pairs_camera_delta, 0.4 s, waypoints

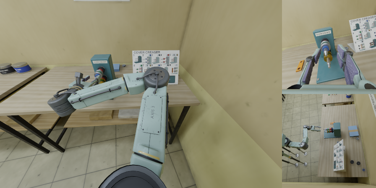R -288 -91 562, 1 -53 85, 98 16 9, 50. Base. Head -12 40. Camera 505, 0 -76 -64

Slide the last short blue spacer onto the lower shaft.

position x=+50 y=-39 z=-6 rotation rx=-12.2 ry=-3.9 rz=+17.9 | base forward=+0 left=+0 turn_left=+0.0
